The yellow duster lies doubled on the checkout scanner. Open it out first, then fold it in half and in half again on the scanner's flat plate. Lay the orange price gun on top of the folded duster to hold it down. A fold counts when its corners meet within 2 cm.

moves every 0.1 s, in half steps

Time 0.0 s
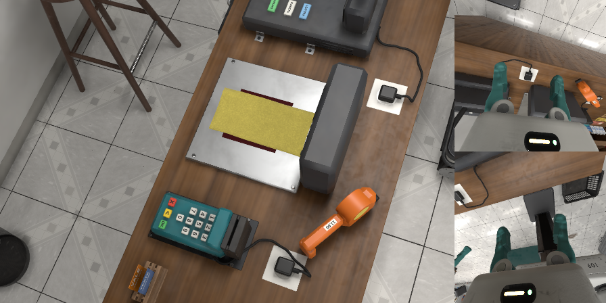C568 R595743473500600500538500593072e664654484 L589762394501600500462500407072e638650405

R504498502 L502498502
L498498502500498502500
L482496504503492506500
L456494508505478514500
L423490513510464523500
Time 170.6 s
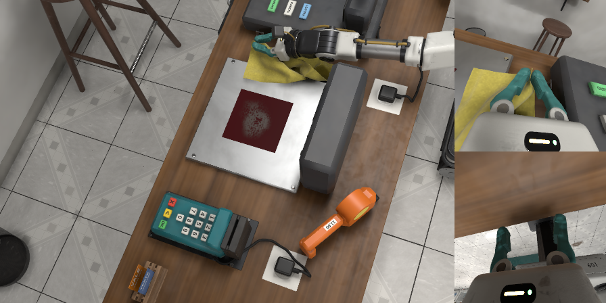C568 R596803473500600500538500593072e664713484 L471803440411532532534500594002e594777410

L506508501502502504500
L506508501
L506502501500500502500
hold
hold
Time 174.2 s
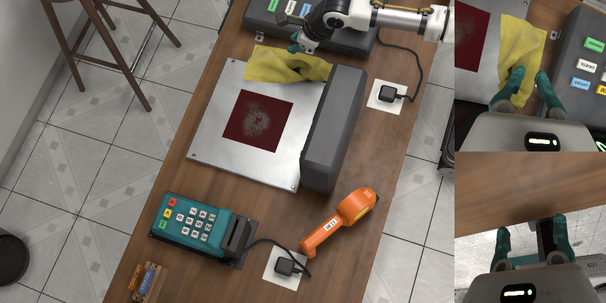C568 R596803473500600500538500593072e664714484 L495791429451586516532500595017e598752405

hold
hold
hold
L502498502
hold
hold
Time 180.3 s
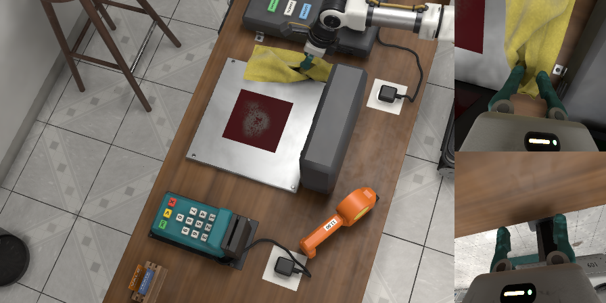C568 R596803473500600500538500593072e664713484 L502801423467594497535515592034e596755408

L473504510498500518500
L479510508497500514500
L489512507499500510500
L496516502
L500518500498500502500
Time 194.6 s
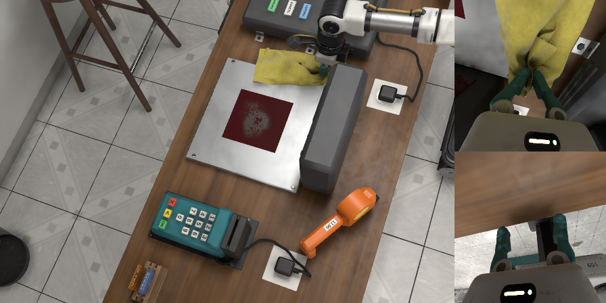C568 R596803473500600500538500593072e664714484 L514808418490599489537514592002e596756407

hold
hold
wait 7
L504496502502500500522
hold
L504496500
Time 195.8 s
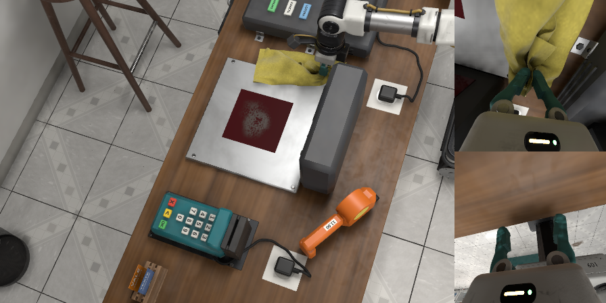C568 R596803473500600500538500593072e664714484 L514808419491599490537513592002e596757407

L504494500
L504490502502500502500
L502484502
L502472502502500504500
L500460504503500506500
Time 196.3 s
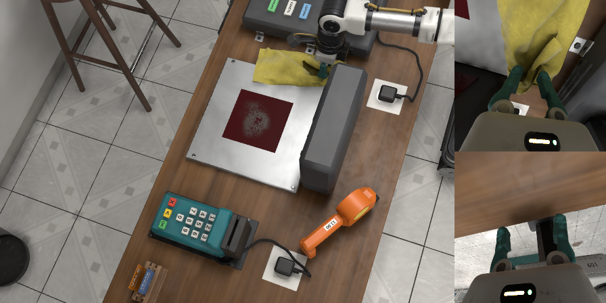C568 R596803473500600500538500593072e664714484 L513805419489599491537512592024e596755407

L499454506503500508500
L493456509505500510500
L479468518511502515500
L468484527516502521500
L466494529516502521500
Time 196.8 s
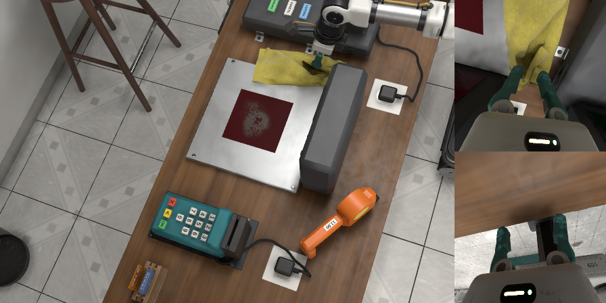C568 R596803473500600500538500593072e664714484 L509797422478598499537509593024e597752407

L472498524514502519500
L483498515
L495498506503500506500
hold
hold
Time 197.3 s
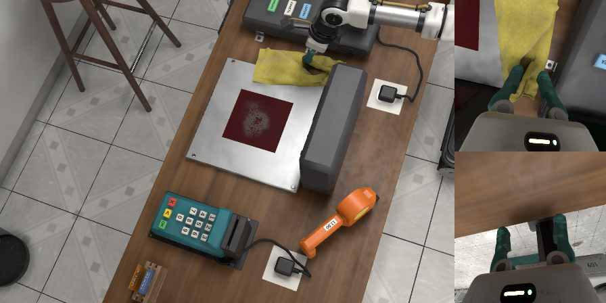C568 R596803473500600500538500593072e664713484 L504797425470595505536507593024e597753406

hold
L504498496500490502488
L501500490502478504500
L499502486503468506500
L497504484503464506500
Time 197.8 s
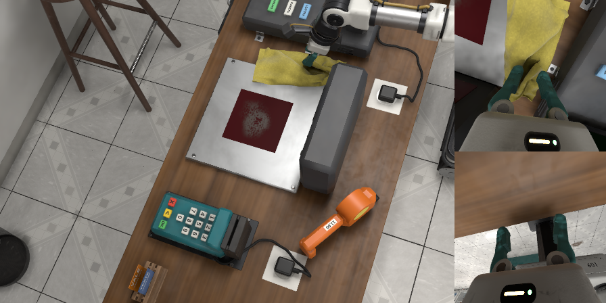C568 R596803473500600500538500593072e664714484 L504798423467594501520506598018e598752405

L497502484501462506500
L499502484501460506500
L499502484501460508500
L496502482503462508500
L498504482503462506500
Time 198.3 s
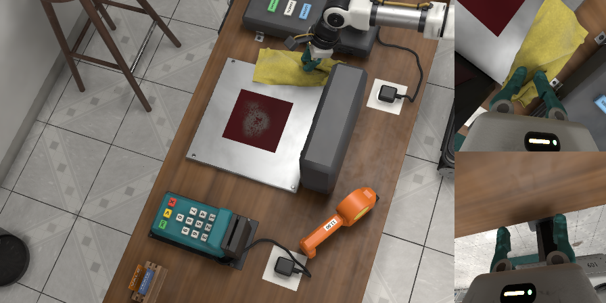C568 R596803473500600500538500593072e664714484 L502799419463593491486504599012e598751405

L499504484503462506500
L499504484501460506500
L498502482501462506500
L499504486501464506500
L499508486503468506500
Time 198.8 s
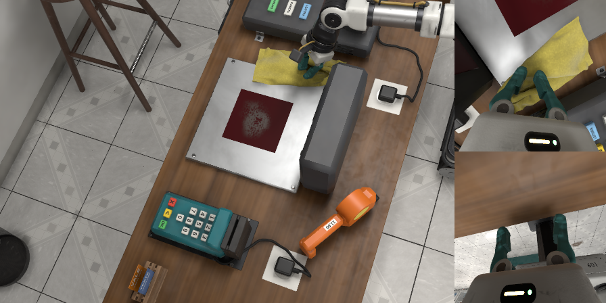C568 R596803473500600500538500593072e664714484 L501801414464591480454501589012e597753408

L501518494502478504500
L504524496500490500500
L504528500500496498500
L504526502500496500500
L504520502
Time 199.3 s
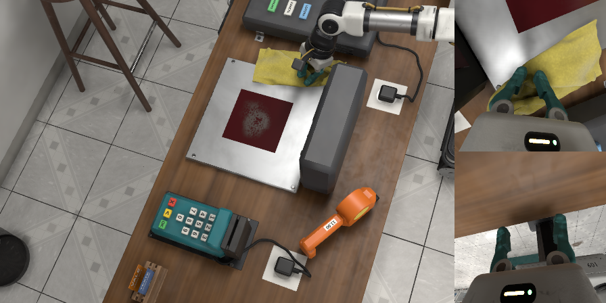C568 R596803473500600500538500593072e664714484 L501807414466591478446500584012e596757409

L502510500
L500506500500504500500
L496504498498508502500
L488502497496516504500
L480500496495522508500
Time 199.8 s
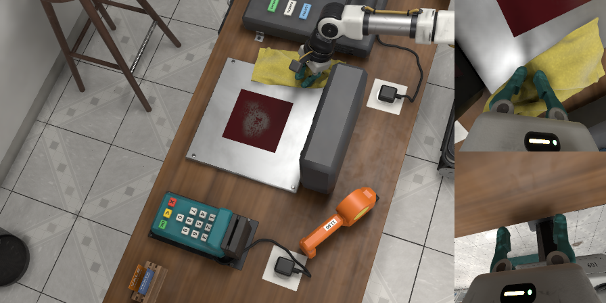C568 R596803473500600500538500593072e664713484 L498809413462590479453501588012e596758409

L475500494495524510500
L475500492495524510500
L477500494497522510500
L482500496497518510500
hold
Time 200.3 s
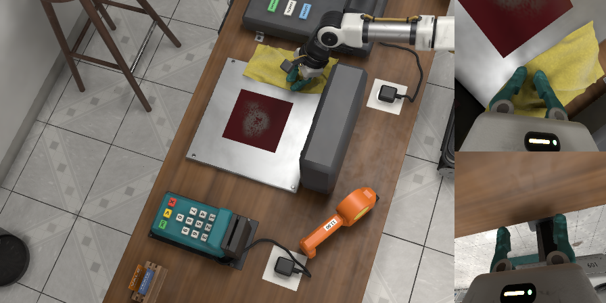C568 R596803473500600500538500593072e664714484 L492809411451586484469500595012e595760407

hold
hold
L497502494499498506500
L493502489497494510500
L489500483495490512500
L489500483495488512500
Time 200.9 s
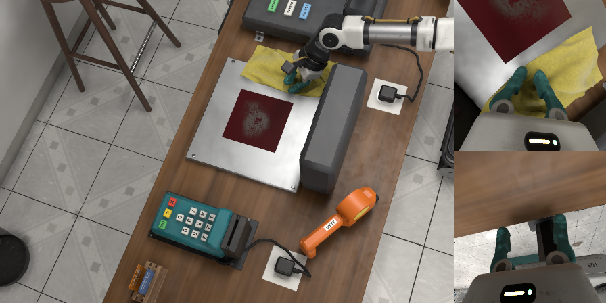C568 R596803473500600500538500593072e664714484 L491809409447582480466500594012e596759406

L491498485495490510500
L493494489495494508500
L497480492497496506500
L502466498
L504456502
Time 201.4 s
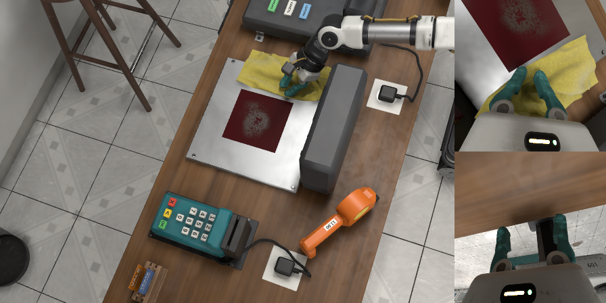C568 R595803473500600500538500593072e664714484 L488805407443578475460501592012e596758406

L506456505498506500500
L509468513496518496500
L514484521493528491500e506480496
L516494525493534489500e505484494
L516496527493538489500
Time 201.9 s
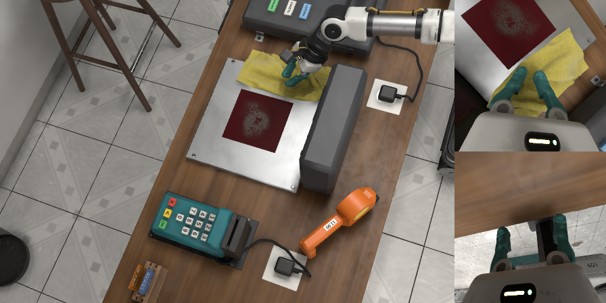C568 R596803473500600500538500593072e664713484 L490799410443580482477506597012e597753405

L518496527493538489500
L518496527493538489500
L518496527495538486500
L516496525495536486500
L516496525493536489500
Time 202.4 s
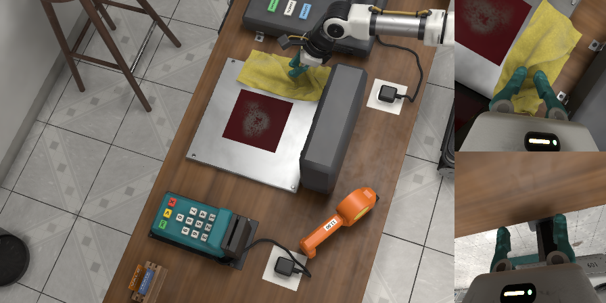C568 R596803473500600500538500593072e664713484 L494799417448585495511513599012e598752403

L518498527493538489500
L518496527493538489500
L518496527493536489500
L516496523495532488500
L516496519495528490500
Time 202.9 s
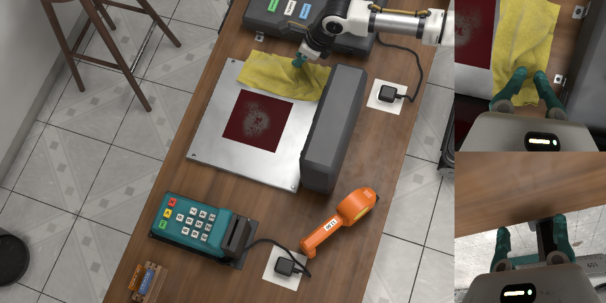C568 R596803473500600500538500593072e664713484 L497799423457590504543516589012e597754404

L511496511497518494500
L506498505
hold
hold
hold
L504498500496508500532
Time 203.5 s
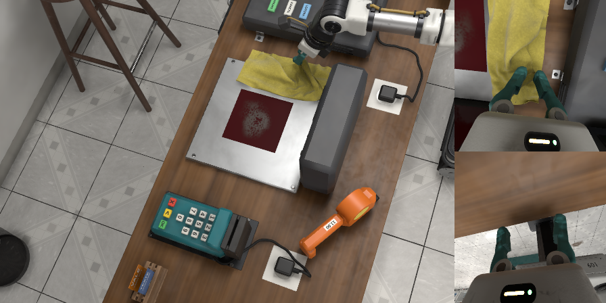C568 R596803473500600500538500593072e664713484 L498799424460591507550516585012e597755405

L504498500490518501500
L504498500486528501500
L506498497486532501500
L506500496484534501500
L506500496484536501500
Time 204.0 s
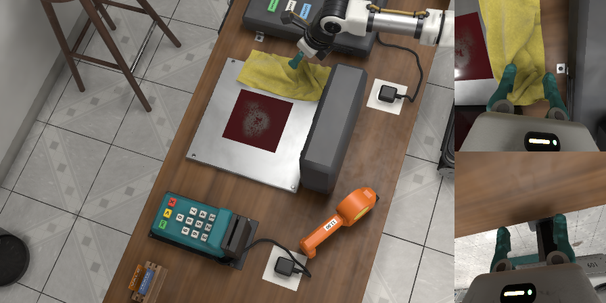C568 R596803473500600500538500593072e664713484 L499799424461592506568525569044e597755405

L504500500484536501500
L504498498484534501500
L504498498484534501500
L506500497484534501500
L506506499488528501500
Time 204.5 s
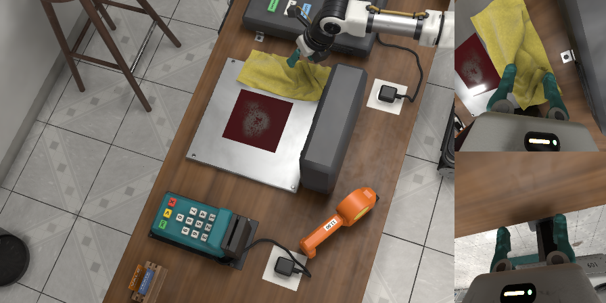C568 R596803473500600500538500593072e664713484 L499799423461592505585534541044e596756405

L504510500492520501500
L504516500496510498500
L504518500
L504520500498500498500
L504520500
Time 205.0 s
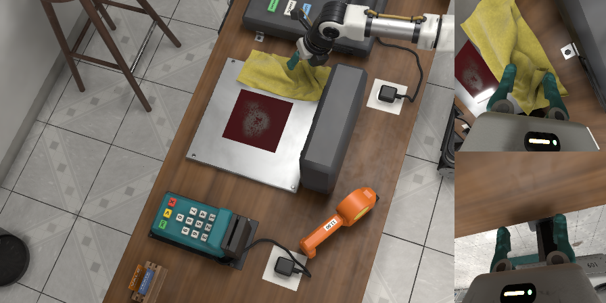C568 R596803473500600500538500593072e664713484 L499804422463593505589534531044e596758405

L504518502
L504514502
hold
hold
hold
hold
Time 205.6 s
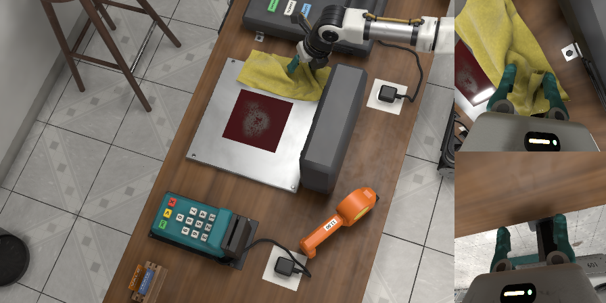C568 R596803473500600500538500593072e664713484 L499807423463593504589534531044e596759405

hold
L504496502500500500460
L504496502500500500460
L504494502500500500460
L504494500
L504494500500500500475
hold
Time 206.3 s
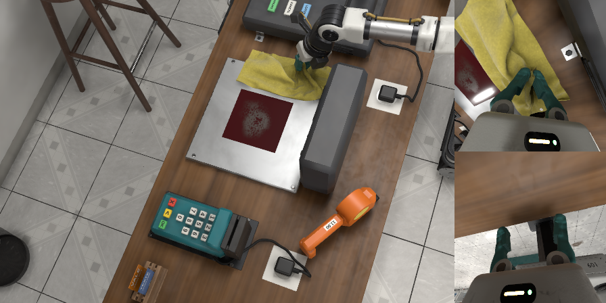C568 R596803473500600500538500593072e664713484 L499807422463593504589534531002e596759405

hold
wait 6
L506486497498500500500
L510476495496502498500
L515466491492504497500
L519464488490506495500
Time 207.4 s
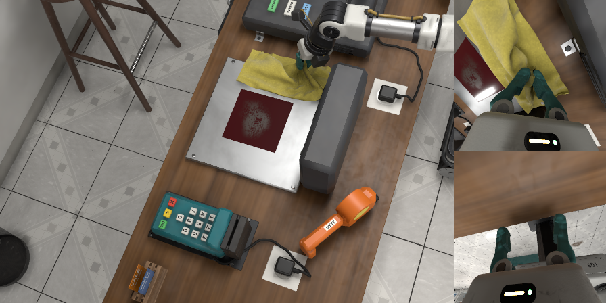C568 R596803473500600500538500593072e664713484 L500803421464593502590534529002e596757405

L527464482485510491500
L532470479483512485500
L537478483482514481500
L539488491486514479500
L538500499492514481500
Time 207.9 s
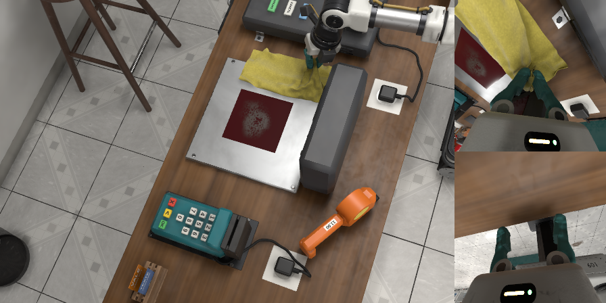C568 R596803473500600500538500593072e664713484 L507797417475597493595526515002e597753405

L533506505496512482500
L521506506
hold
hold
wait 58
L510504505504504496500
